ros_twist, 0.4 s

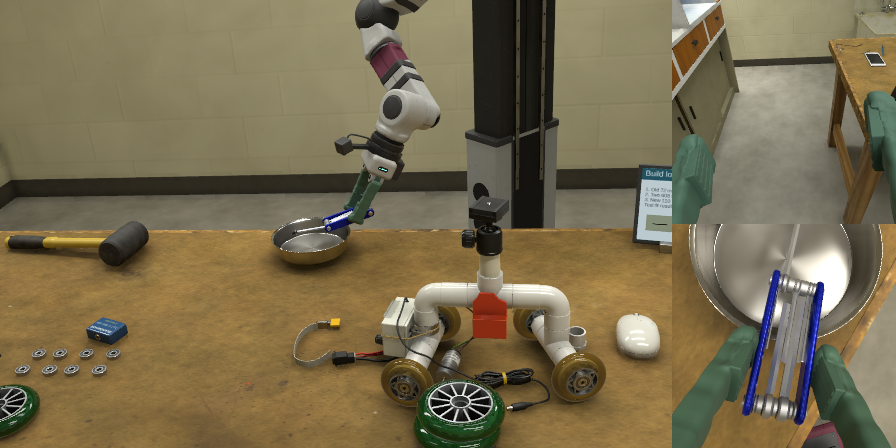R 10 -537 72, -22 -43 -87, -89 45 0, 36. L 436 474 348, 70 -68 -21, -64 -74 21, 100. Camera 1127 -1280 669, -77 48 -42, 56 82 -9

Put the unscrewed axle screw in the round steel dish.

right_twist: {linear: {x: -0.007, y: -0.016, z: 0.006}, angular: {x: 0.45, y: -0.22, z: 0.00}}
right_gripper: {position: 0.000}
left_twist: {linear: {x: 0.000, y: 0.000, z: 0.000}, angular: {x: 0.00, y: 0.00, z: 0.00}}
left_gripper: {position: 0.100}
